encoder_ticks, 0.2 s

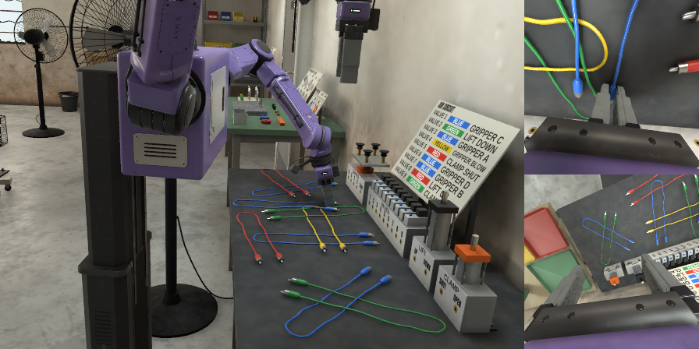R joints 170 32 42 105 4 -109 78, 391 -163 459, 0 0 -100, 0 100 0, 94. L joints 128 73 15 119 -105 -47 70, 429 372 16, 28 1 -96, -5 100 0, 12. Torso joints 832. Base. Camera 305 -1079 541, -6 95 -30, 100 8 5
3979,2413,2527,3246,2097,813,2938,94,3499,2873,2216,3397,851,1508,2844,12,832,0,0,2048

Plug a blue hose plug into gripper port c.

3979,2413,2527,3246,2097,813,2938,94,3517,2882,2209,3403,860,1496,2837,0,832,0,0,2048
